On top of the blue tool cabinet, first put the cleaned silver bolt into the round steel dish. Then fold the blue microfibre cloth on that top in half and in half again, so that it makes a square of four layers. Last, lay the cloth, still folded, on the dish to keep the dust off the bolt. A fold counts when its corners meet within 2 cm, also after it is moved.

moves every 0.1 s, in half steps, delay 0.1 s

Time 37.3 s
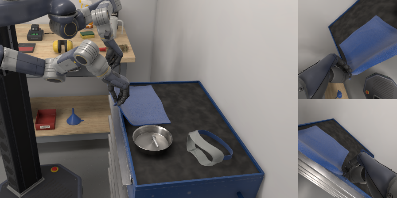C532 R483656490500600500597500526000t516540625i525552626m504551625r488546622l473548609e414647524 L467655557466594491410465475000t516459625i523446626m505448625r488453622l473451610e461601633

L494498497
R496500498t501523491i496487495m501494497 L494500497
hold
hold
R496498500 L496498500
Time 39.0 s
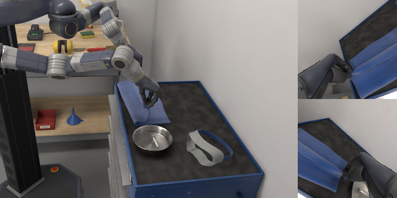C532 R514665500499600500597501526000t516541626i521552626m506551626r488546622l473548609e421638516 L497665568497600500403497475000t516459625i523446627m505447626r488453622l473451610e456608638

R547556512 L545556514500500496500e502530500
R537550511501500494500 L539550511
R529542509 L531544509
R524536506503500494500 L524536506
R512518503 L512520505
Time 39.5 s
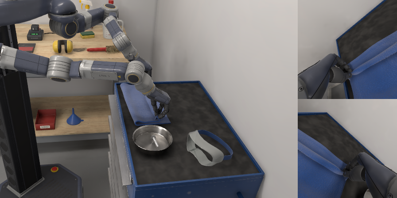C532 R526679504501600500597499525000t515541626i521553626m501550626r488546622l473548609e424636508 L509680571499600500403499475000t516459625i523446627m505447626r488453622l473451610e457617638

Rt505540479i497476488m503489494
R496498500500500498500t504532485i498480491m503492495
Rt502524491i498484494m503494497
Rt502522491i498484494 L498498500
hold
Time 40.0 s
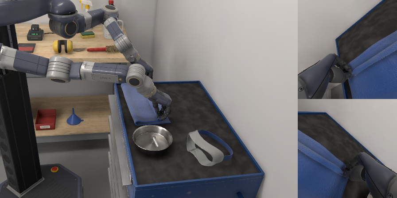C532 R527681504503600501597496525000t515542626i522554627m503551626r488546622l473548609e424636506 L510682571499600500403499475000t516459625i523446627m505447626r488453622l473451610e457619638

L500498500
R498500500 L500498500
Rt501523491
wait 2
Rt501519492i497488495m501496497r499502500l499502500 Lt504464480i497521490m500509495r500498500l499498500
Rt500506497i498499499m500505499r499511501l498507501 Lt502483492i498508496m499499498r499489501l498491501
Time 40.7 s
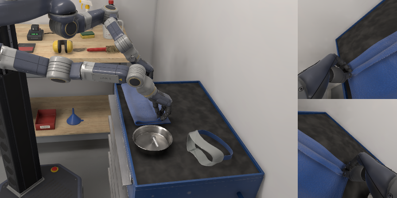C532 R527681504503600501597497525000t516541626i523553626m504551626r488546622l473548609e425636506 L510681571499600500403499475000t516459625i523446627m505447626r488453622l473451610e457619638

Rt499490499i499512500m500512500r499519500l498518501 Lt500507499i499492499m499488500r500485500l498483501
Rt500486499i500512499m500515500r500515500l500521500 Lt500516500i500486500m500487500r500485500l500484500
Rt501485499i500517498m500513500r501508499l501514499 Lt500519500i499486499m500487500r501492499
Rt500492500i500510499r501506499l501506499 Lt500513500i500492499m500494500r500492500l501494499
Ri500504500m500503500 Lt500504500i500498499r500495500l501496499
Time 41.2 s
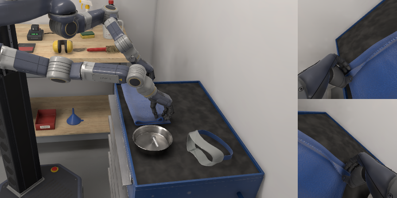C532 R527681504503600501597497525022t515528625i521564625m504566625r487564622l472569609e425636506 L510682571499600500403499475023t515471624i521433626m504433625r487436622l472433610e457619638

Rr500503500 Li500501500
R496482500 L498484498t500499500
R496454500 L502456496500502498500
R478438502500498500500 L504444478500514498500
R446442503500492500500 L506456450500532500500e517474485
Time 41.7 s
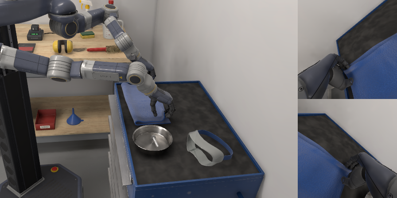C532 R527675504503600501597496525029t515525625i521568625m504569625r488569621l473570609e424635508 L511676571500600500403500477029t515475624i521432625m504431625r487431622l473429609e457615638

R419456507500488502500e470530564 L508474428500548500500e528482478
R405470508500486502500e464534563 L510490415500556500500e532496475
R397478507498486502500e461536555 L512500407500560500500e537506469
R393484507498486504500 L511506403498564500500e537512465
R395482507500484504500 L511506403498564500500
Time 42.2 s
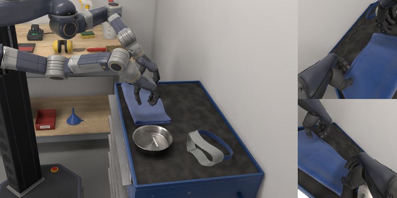C532 R507666506503600501594497535029t515525625i521568625m504569625r488569621l473570609e416643522 L514672552499600501402499519029t515475624i521432625m504431625r487431622l473429609e464613632

R395482507500484504500 L510506405498562500500
R395482507500484502500 L510506405498562500500
R395482509500484502500e468522525 L510506405498564500500
R395482509500484504500e472516524 L511506403498564500500
R395482507500484504500e474516520 L510504405498562498500
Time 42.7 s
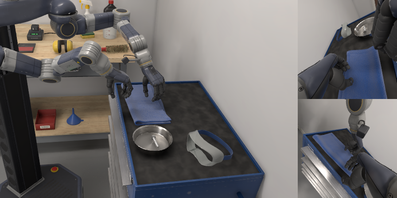C532 R479661509503600501588497548029t515525625i521568625m504569625r488569621l473570609e406652531 L517674525499600501430499572029t515475624i521432625m504431625r487431622l473429609e475617619

R399482507500486504500e477514516 L510504409498560498500
R411482506500488504500e476476542 L509504418500554498500
R431488504500490504500e477444560 L505504440500540500500
R461496505e486456541 L500500472498520500500
R486498503 L497500494498506498500
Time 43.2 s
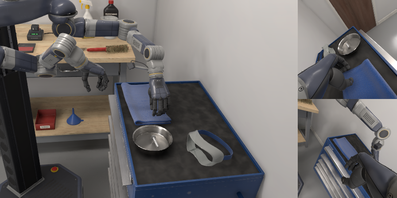C532 R455656511501600501581499558029t515525625i521568625m504569625r488569621l473570609e398649541 L520675502499600501475499597029t515475624i521432625m504431625r487431622l473429609e484624598

hold
L498498500
L498508502
L499530506500496500500
L501544508502494500500
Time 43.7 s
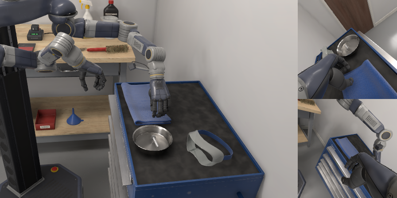C532 R454656511500600500581500559029t515525625i521568625m504569625r488569621l473570609e398647543 L520677502499600500477500597029t515475624i521432625m504431625r487431622l473429609e484627598

L499542506e498516498
L498530502500498500500e498510500
L496514500
Li500499500l500501500
Lt501495499i500502499m500501500r500505500l500505500
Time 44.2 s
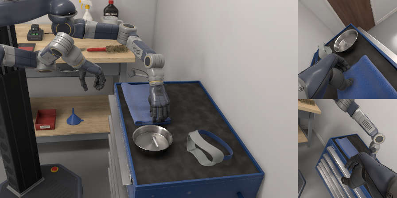C532 R453656511500600500581500559029t515525625i521568625m504569625r488569621l473570609e398647543 L520684502499600500474500597028t514475624i521432625m504432625r487432622l473429609e484629598

Lt501489498i500505499m500502500
Lt502481495i500509498m500504499
L496506502t504471489i500515496m500507498
L496504502t504471487i500516495m500508498r500502500l500502500
Li499514495m500508498r500503500l500503500
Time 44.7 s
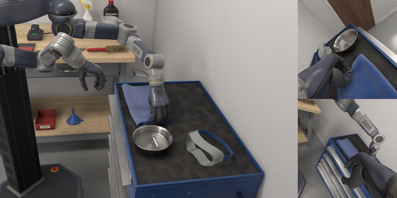C532 R454656511500600500581500559029t515525625i521568625m504569625r488569621l473570609e398647543 L520684502499600500474500597005t516459620i521440623m504436623r487436622l472434609e484629598

Lt503480490i499516495m500508498r500503500l500504500
Lt503479489i499517494m501508498r500503500l500504500
Lt503478489i499518494m501509498r500503500l500504500
Lt503477488i499518493r500503500l500503500
Lt503476488i499519493m500509497r500503500l500503500
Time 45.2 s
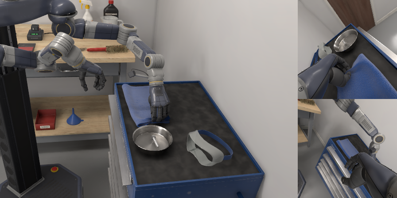C532 R454656511500600500581500559029t515525625i521568625m504569625r488569621l473570609e398647543 L520684502499600500474500597001t516456620i521440624m504440624r488441621l472440609e484629598

Lt504475487i500520492m500510497
Lr500502500l500502500
Lt504474486i499521491m501510496r500502500l500502500
Lm501510496r500502500
hold
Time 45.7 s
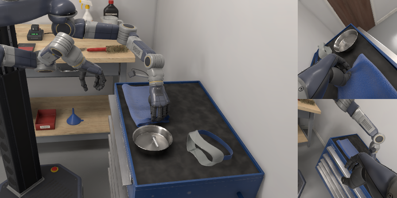C532 R454656511500600500581500559029t515525625i521568625m504569625r488569621l473570609e398647543 L520684502499600500474500597000t517456621i521440625m504441624r488445621l472443609e484629598

Li502522491
Ll500501500
Lm501510496
Lt505473485r500501500
L496502504i503522491
L490480521
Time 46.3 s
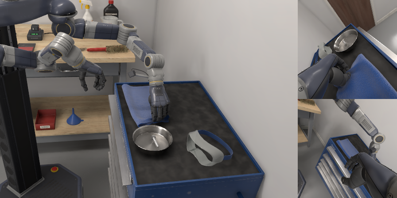C532 R454656511500600500581500559029t515525625i521568625m504569625r488569621l473570609e398647543 L521684502499600500474500597000t514456621i517440625m504442624r488446621l472445609e484629598

L486456541t504473485m500511496
L483436553r500501500l500501500
L481426559t502472484m500511495e481464553
L478424562i494521491r500501500e477462554
L480428565r500501500l500501500e473466554
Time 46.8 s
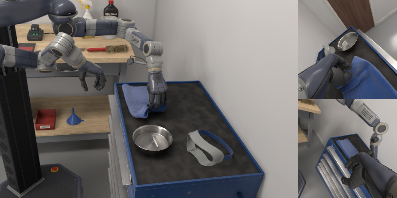C532 R454656511500600500581500559029t515525625i521568625m504569625r488569621l473570609e398647543 L518672513499600500474500597000t518456621i526442625m504443625r488448621l472446609e480623609

L480442570
R498500498 L477460580i502523490
L474486586t506472484
L474514586500500500500e444520561
L475538580e443526555
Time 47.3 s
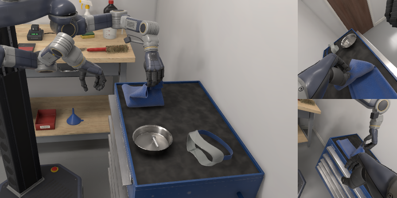C532 R454656511500600500581500559029t515525625i521568625m504569625r488569621l473570609e398647543 L513659535499600500474500597000t513456621i518441625m503443625r488448621l472447609e470619626

L478552572
L480556563
L483548551
L489528529
hold
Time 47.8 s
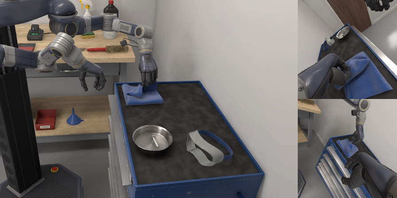C532 R454656511500600500581500559029t515525625i521568625m504569625r488569621l473570609e398647543 L508672554499600500474500597000t513456621i518441625m503443625r488449621l472447609e455629638

hold
hold
L498510502
L497524506
L497528510
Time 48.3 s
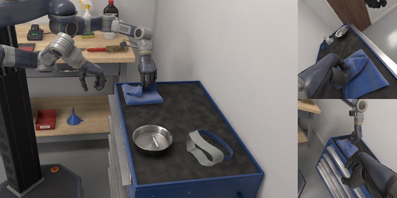C532 R454656511500600500581500559029t515525625i521568625m504569625r488569621l473570609e398647543 L508674555499600500474499597000t513456621i518441625m503443625r488449621l472447609e454630639

L497526508e494508501
L498516504e498502500
hold
hold
hold
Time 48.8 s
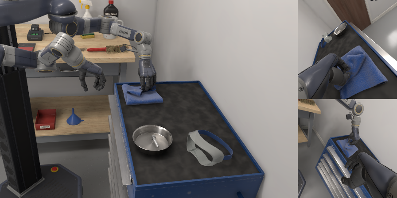C532 R454656511500600500581500559029t515525625i521568625m504569625r488569621l473570609e398647543 L508679556499600500474500597000t513456621i518441625m503443625r488449621l472447609e452632639

Lt506475487i502520492m501508496r500499500l500499500
Lt503492496i502508496m501500498r499492501l499492501
Lt502512502i503494499m501491500r500484501l500486501
Lt501520503i502490500m500488501r500488500l500488500
Lt501522503i501489500m500489501r501491499
Lt500517502i501491501m500495501r500495499l501494499
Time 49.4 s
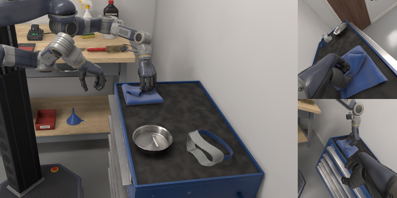C532 R454656511500600500581500559029t515525625i521568625m504569625r488569621l473570609e398647543 L508680557499600500474499597021t515469623i521434625m504433625r487435622l472433610e452632639

Lt500505501m500499500r500496500
Lt500499500i500500501
L498482500t500496500i500502500
L498452502
L496430504
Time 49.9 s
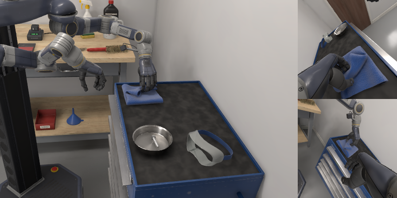C532 R454656511500600500581500559029t515525625i521568625m504569625r488569621l473570609e398647543 L508677557499600500474499597032t516477625i521430626m504430625r488430622l473428609e452632639

L494424503e506462503
L496440502e504466504
L498472500
L498494500
hold
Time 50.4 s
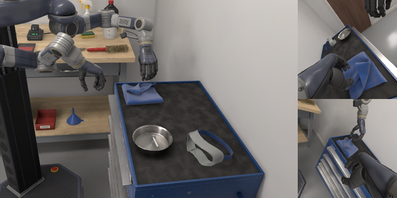C532 R454656511500600500581500559029t515525625i521568625m504569625r488569621l473570609e398647543 L508663557499600500474499597031t516476625i521430626m504430625r488430622l473428609e453624640

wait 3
L496498500
hold
L496498500
hold
hold
L487508483500524500500i500501500m500501500
L477518466500550500500
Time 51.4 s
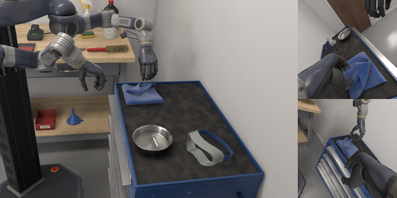C532 R454656511500600500581500559029t515525625i521568625m504569625r488569621l473570609e398647543 L507663558499600500474500597031t516476625i521430626m504430625r488430622l473428609e453624640

L476520458500560500500e543518466
L475520460500558500500e544512462
L477528466500552500500e537518463
L478534472500542500500e531520467
L485534485500526500500
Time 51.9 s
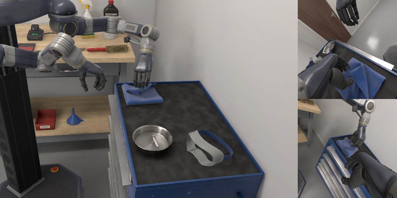C532 R454656511500600500581500559029t515525625i521568625m504569625r488569621l473570609e398647543 L502670548499600501524500597030t516476625i521431625m504431625r488430622l473428609e464629631

L494532495
L496532500
L496530500
L498518500
Lt500499500
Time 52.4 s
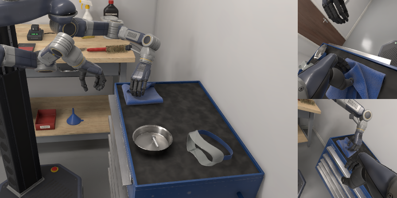C532 R454656511500600500581500559029t515525625i521568625m504569625r488569621l473570609e398647543 L500679546499600501535500594030t515476625i521431625m504431625r488430622l473428609e465635628

hold
Lt499499500
Lt499495500i500505500m500504500r500504500l500504500
L498498500t500494500m500505500r500505500l500505500
L498496500t500494500i500506500m500505500r500505500l500505500
Lt500494500i500506500m500505500r500505500l500505500
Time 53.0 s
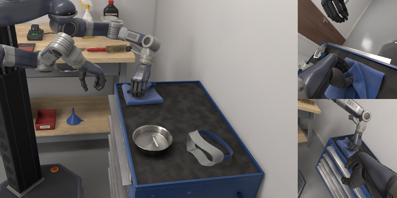C532 R454656511500600500581500559029t515525625i521568625m504569625r488569621l473570609e398647543 L500680546499600501535500594021t515472625i521435626m504435625r488434622l472432609e465635628

L496498498t500494500i500506500m500505500r500505500l500505500
Lt500494500i500506500m500505500r500505500l500505500
Lt500493500i500506500m500505500r500505500l500505500
Lt500493500i500506500m500506500r500505500l500505500
Lt500492499i500507499m500506500r500505500l500505500
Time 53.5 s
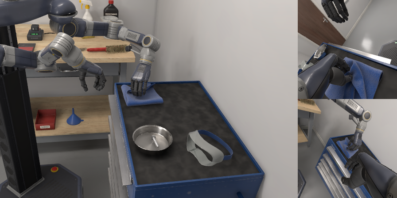C532 R454656511500600500581500559029t515525625i521568625m504569625r488569621l473570609e398647543 L500679546499600501535500594007t515465626i521444626m504443626r488442622l472440609e465635628

Lt500490499i500508499m500506500r500505500l500505500
Lt500494498i499508498m500507499r500505500l500505500
Lt500494498i499503499m500507499r500505500l500505500
Lt501484495i499508497m501505497r500506500l500505500
Lt503468488i498514494m501507495
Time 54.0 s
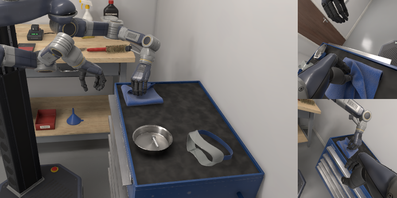C532 R454656511500600500581500559029t515525625i521568625m504569625r488569621l473570609e398647543 L500679546499600501535500594002t515466626i521449626m504449626r487451622l472449609e465635628

Lt505455478i498520490m501510493
Lt506453475i498522489m501512493
hold
hold
hold
